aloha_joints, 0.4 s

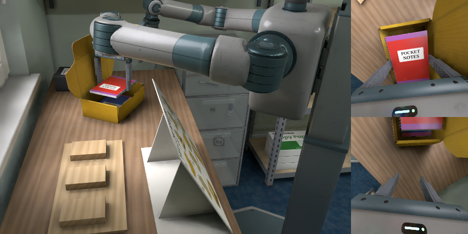R joints 75 37 -67 93 74 -100 -32, 680 -232 909, 10 1 -99, 99 -11 10, 70. L joints 93 8 -100 67 -84 82 -26, 705 -2 887, 0 1 -100, 100 9 0, 123. Torso joints 659. Base. Camera -84 1063 1492, 37 -78 -50, -90 -44 3
[1.623, 0.136, -1.747, 1.175, -1.464, 1.439, -0.457, 0.96, 1.313, 0.647, -1.175, 1.625, 1.292, -1.739, -0.564, 0.55, 0.659, 0.000, 0.000, 0.000]

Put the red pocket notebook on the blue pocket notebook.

[1.594, 0.141, -1.755, 1.174, -1.485, 1.406, -0.461, 0.78, 1.313, 0.647, -1.175, 1.625, 1.292, -1.739, -0.564, 0.55, 0.659, 0.000, 0.000, 0.000]
